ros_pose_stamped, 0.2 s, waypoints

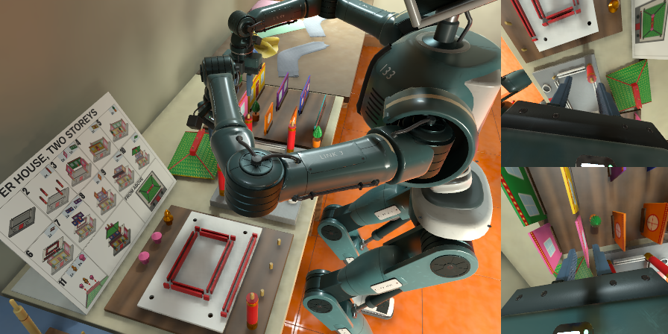R 517 -194 125, 0 0 -100, -100 0 0, 30. L 449 161 166, 0 0 -100, 86 -51 0, 46. Base. Camera 170 835 749, 23 -72 -65, -95 -30 0
right_pose: {position: {x: 0.5173, y: -0.1941, z: 0.1254}, orientation: {x: -0.706, y: 0.709, z: 0.000, w: 0.002}}
right_gripper: {position: 0.0302}
left_pose: {position: {x: 0.4490, y: 0.1608, z: 0.1665}, orientation: {x: 0.868, y: 0.497, z: -0.001, w: 0.001}}
left_gripper: {position: 0.0457}
base: {forward: 0.0000, left: 0.0000, turn_left: 0.000}

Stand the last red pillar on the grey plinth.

right_pose: {position: {x: 0.5173, y: -0.1941, z: 0.1224}, orientation: {x: -0.706, y: 0.709, z: 0.000, w: 0.002}}
left_pose: {position: {x: 0.4255, y: 0.2027, z: 0.1705}, orientation: {x: 0.868, y: 0.497, z: -0.003, w: 0.000}}
